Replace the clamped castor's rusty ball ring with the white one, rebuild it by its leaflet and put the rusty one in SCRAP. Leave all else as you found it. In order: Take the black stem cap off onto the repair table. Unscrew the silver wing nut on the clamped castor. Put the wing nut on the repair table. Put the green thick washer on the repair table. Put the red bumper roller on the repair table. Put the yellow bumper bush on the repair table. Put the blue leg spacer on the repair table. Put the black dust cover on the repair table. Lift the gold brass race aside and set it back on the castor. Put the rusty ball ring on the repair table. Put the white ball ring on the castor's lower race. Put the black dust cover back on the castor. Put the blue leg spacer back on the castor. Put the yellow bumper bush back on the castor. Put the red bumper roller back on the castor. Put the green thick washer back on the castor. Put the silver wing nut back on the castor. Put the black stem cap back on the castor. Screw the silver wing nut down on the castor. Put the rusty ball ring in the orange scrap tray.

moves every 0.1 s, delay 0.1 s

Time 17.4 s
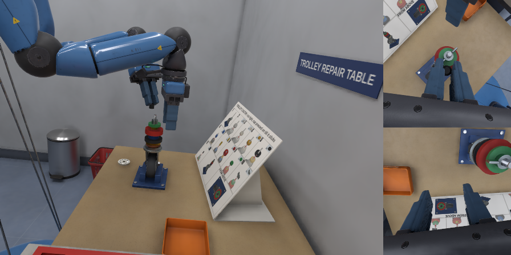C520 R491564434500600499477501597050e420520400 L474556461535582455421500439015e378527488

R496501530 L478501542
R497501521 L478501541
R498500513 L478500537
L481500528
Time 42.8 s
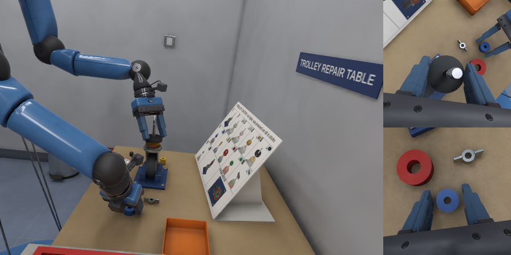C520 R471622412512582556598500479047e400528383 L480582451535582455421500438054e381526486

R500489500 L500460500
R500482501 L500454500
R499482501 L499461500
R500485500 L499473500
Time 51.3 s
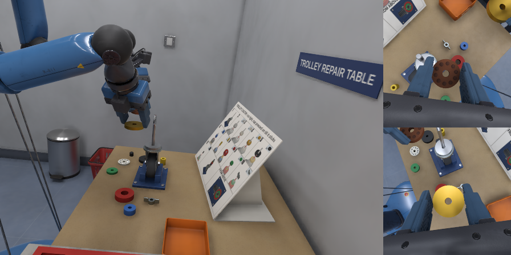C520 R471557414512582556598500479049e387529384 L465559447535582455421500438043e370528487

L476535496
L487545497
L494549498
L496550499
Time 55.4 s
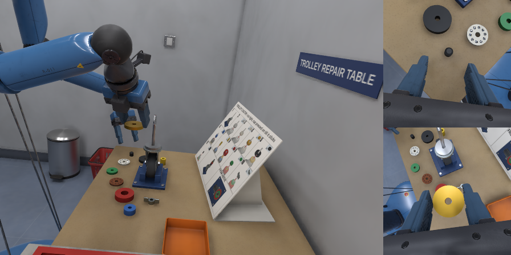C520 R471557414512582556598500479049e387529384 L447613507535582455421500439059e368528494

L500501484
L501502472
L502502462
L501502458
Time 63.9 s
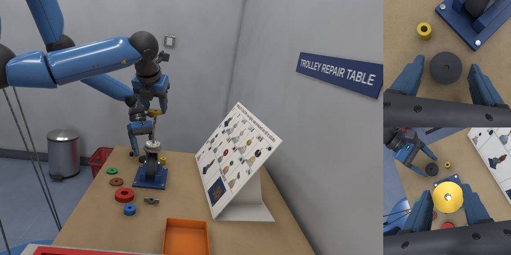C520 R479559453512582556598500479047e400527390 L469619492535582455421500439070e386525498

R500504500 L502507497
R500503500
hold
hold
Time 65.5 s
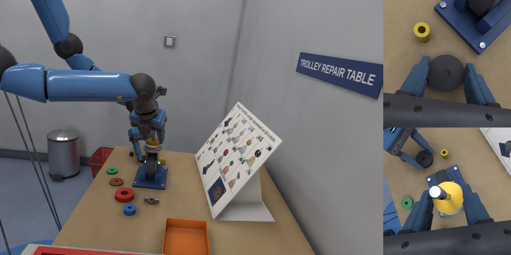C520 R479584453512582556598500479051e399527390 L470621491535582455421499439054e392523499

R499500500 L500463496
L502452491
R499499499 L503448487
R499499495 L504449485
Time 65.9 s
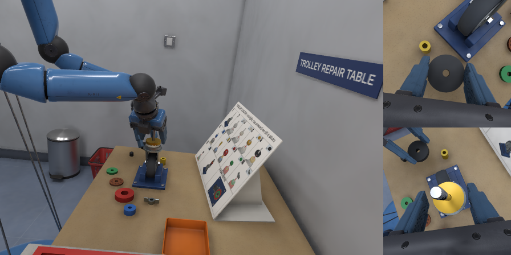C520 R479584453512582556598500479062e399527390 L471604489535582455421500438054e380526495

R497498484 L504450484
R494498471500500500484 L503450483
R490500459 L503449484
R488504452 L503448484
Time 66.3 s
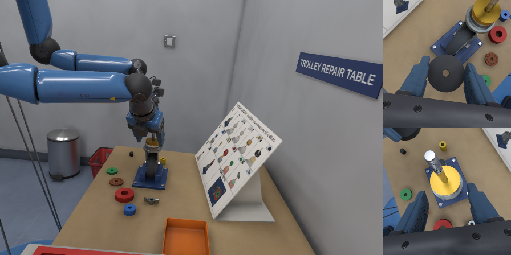C520 R478583444512582556598500479062e396528388 L472582482535582455421500438054e374528492

R488515452 L505450480
R489527456 L506455474
R491534459 L508467464
R493537461 L510479456
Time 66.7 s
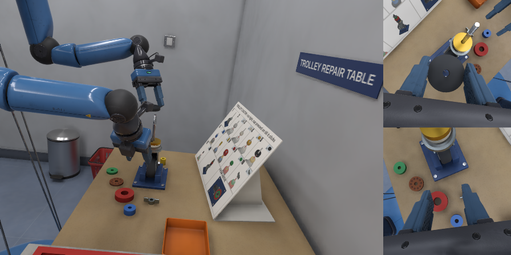C520 R473591423512582557598500479046e388529384 L475561472535582455421500438054e376527491

R493539462 L511491454
R493539466 L510500458
R495534478 L507502471
R498526490 L503501484
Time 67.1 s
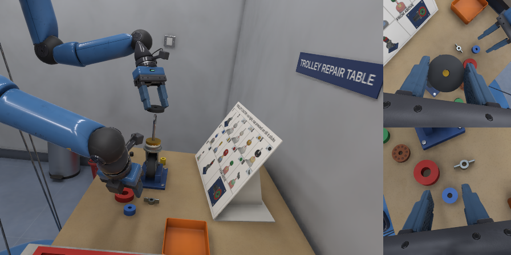C520 R470608408512581557598500479046e390529383 L480558453534582455421500439054e381526487

R499514498 L501501494
hold
R499500501
hold
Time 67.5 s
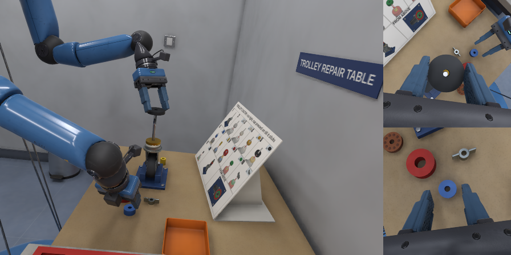C520 R470614407512582556598500479046e393528382 L480558451535582455421499439054e382526486

R500501500
R501507504 L499502500
R502513509 L499504500
R502516513 L500505501
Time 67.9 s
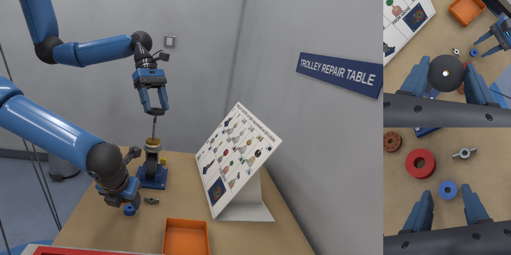C520 R470616408512582556598500479046e394528382 L480559451535582455421500439054e382526486

R502516513 L500505501
R501511508
hold
hold
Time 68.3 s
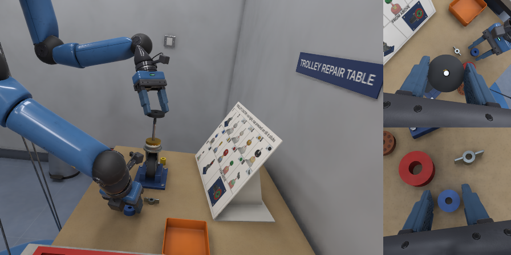C520 R471622412512582556598500479046e398528383 L480561451535582455421499439054e382526486

hold
hold
R500501500500500500460 L500511500
R501503500500500500460 L500524499
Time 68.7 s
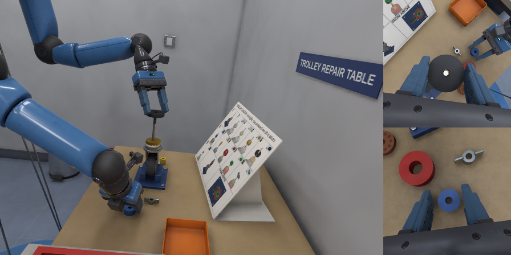C520 R471622412512582556598500479046e398528383 L480561451535582455421500439054e382526486

R501502500500500500460 L500536499
L501543500
R500500500500500500465 L501536500500500499500
L501523501500500499516
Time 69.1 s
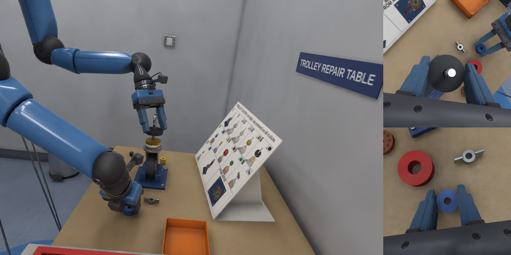C520 R471622412512582556598500479033e399528383 L480578451534582454421499439054e381526486

L501512501
R500498500 L501505500
R500488500
R501475501
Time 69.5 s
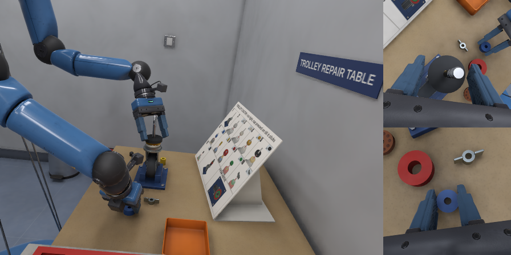C520 R471621412512582556598500479033e399528383 L481583451535582454421500439070e381526486

R502462504
R502453508
R503449513 L498499501
R504450517 L497499503
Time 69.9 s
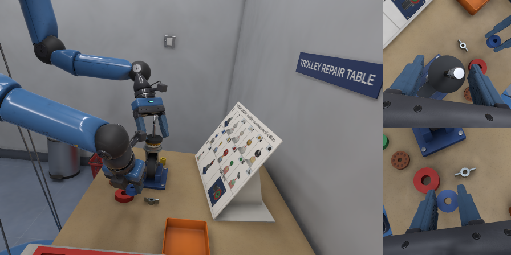C520 R472604415512582556598500479033e391529383 L481582451535582454421500439070e381526486

R504451518 L490498513
R504450517 L483498524
R503449517 L478499534
R502448519 L478503540500498500464
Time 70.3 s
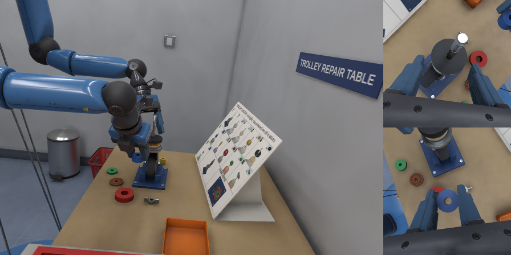C520 R474582422512582556598500479033e387529384 L475582458535582455421500439070e376527488

R503451523 L492515540500490500500
R506457528 L509527537500481500500
R510469537 L520536535500475500500
R512482545 L526540534501472500500
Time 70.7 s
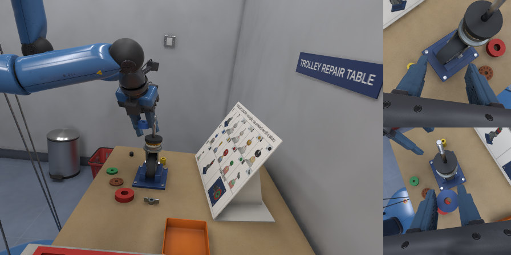C520 R475561433512582556598500479033e390529385 L473590475543582462434499425053e370528490

R511492548 L525542532501472500500
R509498544 L520541529501473500500
R506501530 L511535519501478500500
R503501515 L505525508501485499500
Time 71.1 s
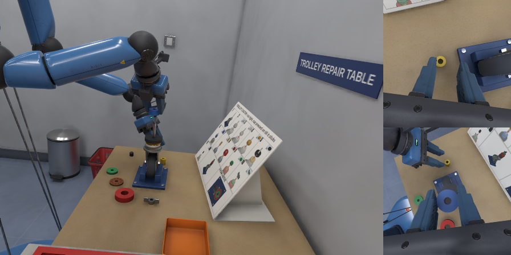C520 R479559453512582556598500479033e399527390 L482608488554582482469499405034e377527491

R501501505 L501513502500492499500
hold
hold
L500501500
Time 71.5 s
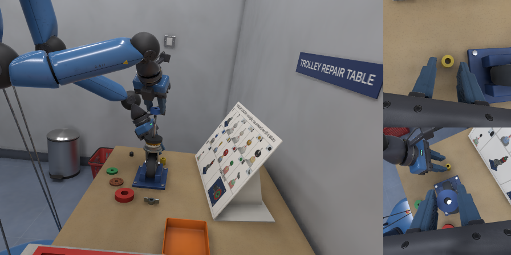C520 R480559455512582556598500479033e401527391 L483613490556582487479500402034e380527491

hold
hold
R499501499 L505506498
R499503498 L510513496
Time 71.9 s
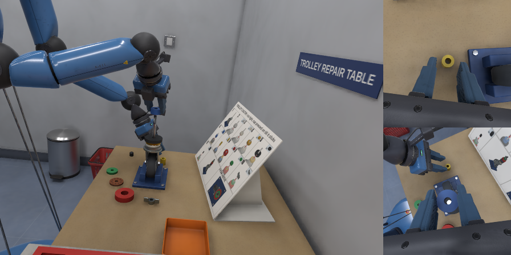C520 R480559455512582556598500479033e401527391 L483614490556582488479500402034e381527491

R501504499 L513518495
R501504499 L513519497
L508511499
L502503500
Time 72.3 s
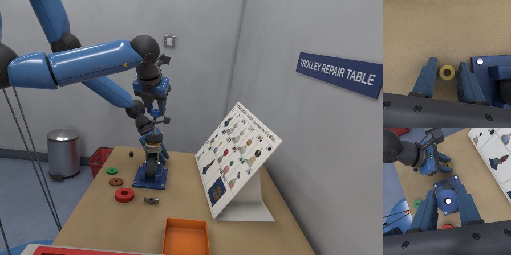C520 R480561455512582556598500479033e401527391 L489621488556582488479500402034e393523491

hold
hold
hold
hold
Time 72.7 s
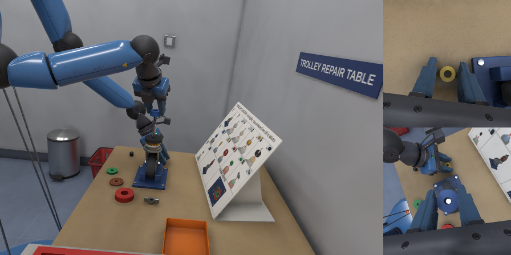C520 R480561455512582556598500479033e401527391 L488621488556582488479500402034e395522491

R501510500 L500502499501500500466
R500522500 L500503499
R500532499 L500502500
R500536499
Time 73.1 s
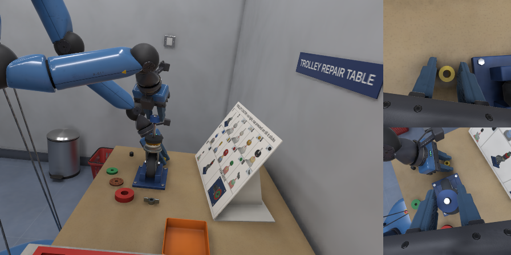C520 R480567455512582556598500479033e400527390 L489622488556582488479500402034e396522491

R499530499
R499520500500500499514
R500511500
L500498500
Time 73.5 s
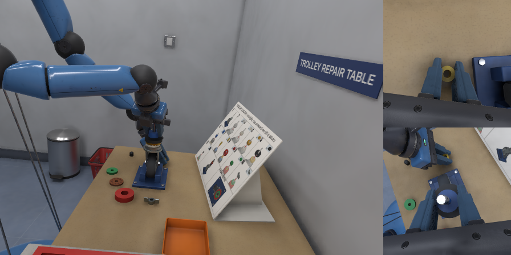C520 R480579454512582556598500479033e399527390 L489623488556582488479500402020e396521491

R500500500 L500489500
L500477500499501500500
L499463497499504500500
L498453493500507500500
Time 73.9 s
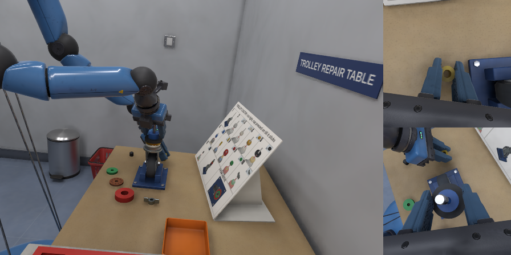C520 R480580454512582556598500479047e399527390 L489615488556582487478500403020e391524491

R500499499 L497450491500511500500
R499499496 L497450489500513500500
R497498486 L498450487500514500500
R494499474 L498450487500514500500
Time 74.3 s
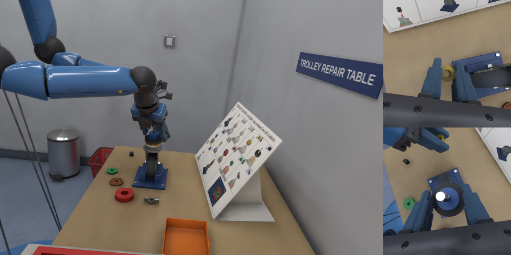C520 R479579453512582556598500479047e399527390 L487593484553582479462500407020e380527490

R490500462 L498449487500514500500
R486504456500500500523 L497449485499515500500
R482517462 L496451481499515501500
R480532471 L494455476500514501500
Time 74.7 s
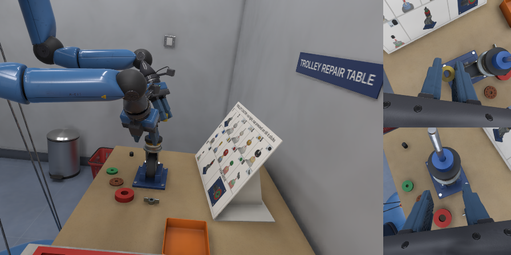C520 R475581436512581557598500479047e391529385 L486571478547582468443500418020e379527490

R480540479 L492468465500514500500
R480544483 L490481456499515500500
R482545485 L489492453499514500500
R485544487 L490498457500511500500
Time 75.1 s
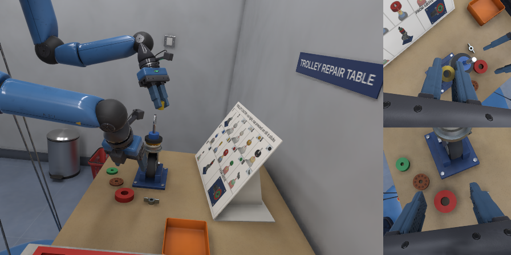C520 R466599427512581557598500479070e384529384 L483559462539582458427500432020e381526489

R491536491 L493501470500507500500
R496525496 L497500484499504500500
R499512500 L499500494
hold
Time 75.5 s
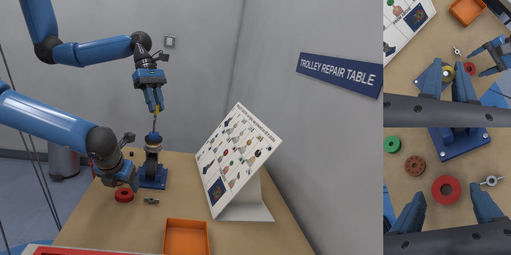C520 R463613424512581557598500479070e385529384 L480559450535582455421500439020e382526486

R500500500
hold
R500501500
R500507505 L500502500
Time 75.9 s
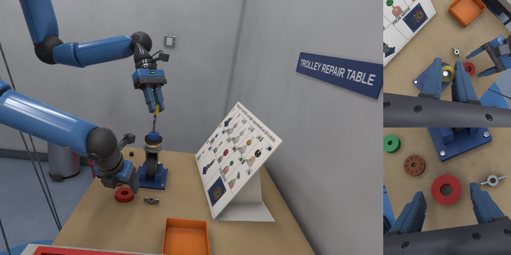C520 R463613424512582556598500479070e385529384 L480559451535582454421500439020e382526486

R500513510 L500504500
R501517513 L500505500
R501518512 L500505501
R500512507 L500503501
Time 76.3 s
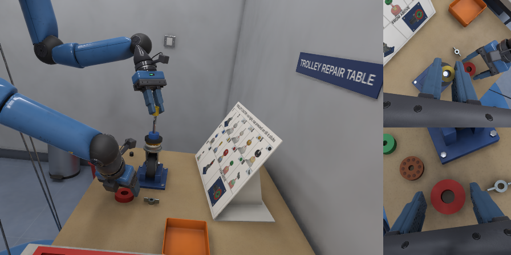C520 R463620428512582556598500479070e389529384 L480561450535582455421500439020e382526486

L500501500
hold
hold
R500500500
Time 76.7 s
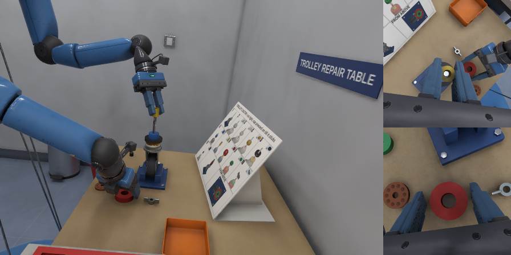C520 R463621429512582556598500479070e391529385 L480561451535582455421500439020e382526486

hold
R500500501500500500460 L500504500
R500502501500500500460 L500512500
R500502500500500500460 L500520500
